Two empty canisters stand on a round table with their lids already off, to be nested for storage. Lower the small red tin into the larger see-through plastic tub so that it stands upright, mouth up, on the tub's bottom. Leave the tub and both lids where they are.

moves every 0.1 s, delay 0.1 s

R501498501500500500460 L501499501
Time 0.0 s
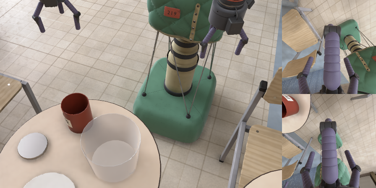C551 R444621415501600500408501538102e467514486 L556624391500600500408500538102e604505436

R501498499500500500460
R502498496499500500460
R503500490498501501500
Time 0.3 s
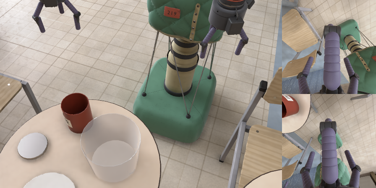C551 R444621414501600500408501538101e467515485 L556625391500600500408500538102e604505436

R505502483497502502460
R507503475495503503460
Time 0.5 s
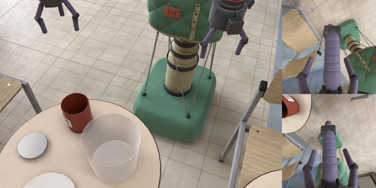C551 R444621413501600499408501539074e467515484 L556625391500600500408500538102e604505436

R509504468494503503476
R510506462493504503500
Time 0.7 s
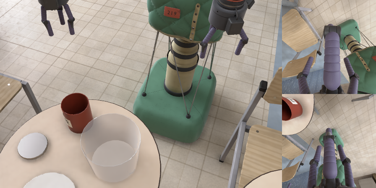C551 R445622409499600497408500540041e468516482 L556625391500600500408500538102e604505436

R510507456492504504500
R511510453491505504500
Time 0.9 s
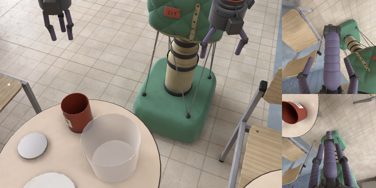C551 R446623402497600494409500542040e469518478 L556625391500600500408500538102e604505436

R511513451490505505500
R511517452490505505500
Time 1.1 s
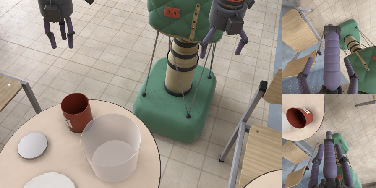C551 R448625395495599489410500544040e470521474 L556625391500600500408500538102e604505436

R511520454490505505500
R508522458490505505500
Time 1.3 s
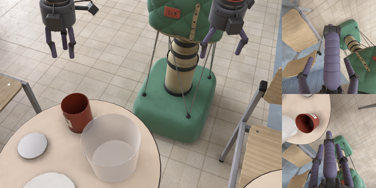C551 R449627389492599486411500546040e470522472 L556625391500600500408500538102e604505436

R505524463491505504500
R502525470492505504500
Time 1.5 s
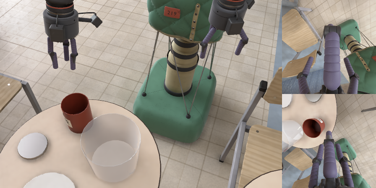C551 R450631382489598481413500549040e472526467 L556625391500600500408500538102e604505436

R500524477493504503500 L500498501
R499521485494503503500
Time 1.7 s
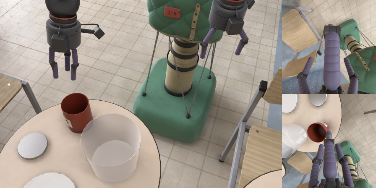C551 R450636375486596477414500552040e472532462 L556625391500600500408500538102e604505436

R498515491
R498509496
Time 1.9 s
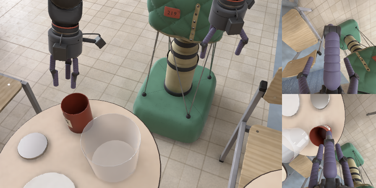C551 R450640373484595474415500553040e472534461 L556625391500600500408500538102e604505436

hold
hold
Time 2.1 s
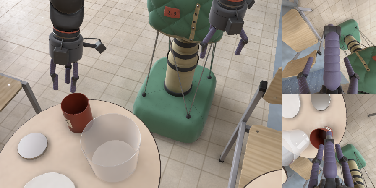C551 R450641372483595473415500553040e472535460 L556624391500600500408500538102e604505436

hold
hold
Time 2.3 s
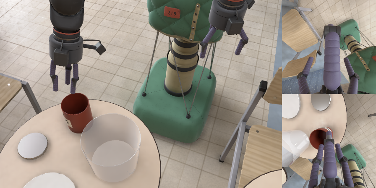C551 R450642372483595473415500553040e472535460 L556624391500600500408500538102e604505436

hold
hold
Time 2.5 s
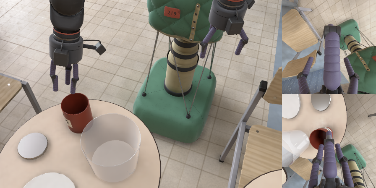C551 R450642372483595473415500553040e472535460 L556624391500600500408500538102e604505436

R500497502
hold
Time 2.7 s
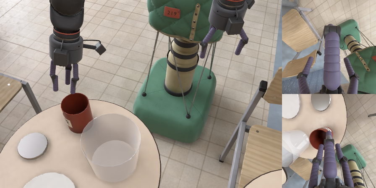C551 R450642372483595473415500553040e472535460 L556624391500600500408500538102e604505436

hold
hold
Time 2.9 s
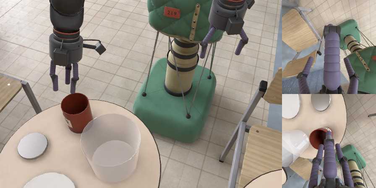C551 R450641372483595473415500553040e472535461 L556624391500600500408500538102e604505436

R501498501
hold
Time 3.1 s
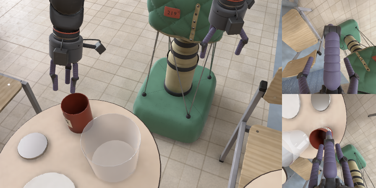C551 R450641372483595473415500553040e472535461 L556624391500600500408500538102e604505436

hold
R500501500
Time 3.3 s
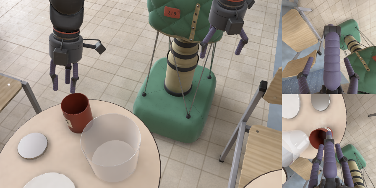C551 R450641372483595473415500553040e472535461 L556624391500600500408500538102e604505436

R499505499
R498512497
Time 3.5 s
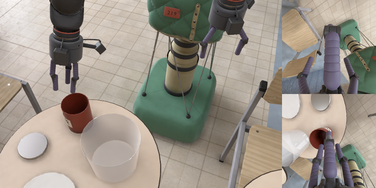C551 R450641372483595473415500553040e472535460 L556624391500600500408500538102e604505436

R497517496
R497523496
